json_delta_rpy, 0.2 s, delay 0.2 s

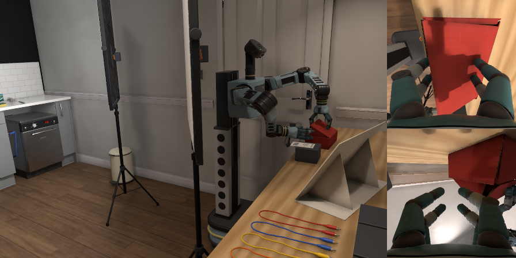R 442 -80 919, 87 48 -12, -48 88 1, 24, tips 19 -20 131, 19 20 131, -19 19 131, -19 -19 131. L 469 102 924, 0 0 -100, 100 -10 0, 78, tips 19 48 132, 19 -46 132, -19 -47 132, -19 47 132. Base. Camera 710 -1806 1392, -50 83 -25, 86 51 -4

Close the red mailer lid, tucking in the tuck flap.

{"left": {"grip": 0.54, "index": {"index_x": 0.0, "index_y": -1.4, "index_z": -0.2}, "middle": {"middle_x": 0.0, "middle_y": -1.4, "middle_z": -0.1}}}
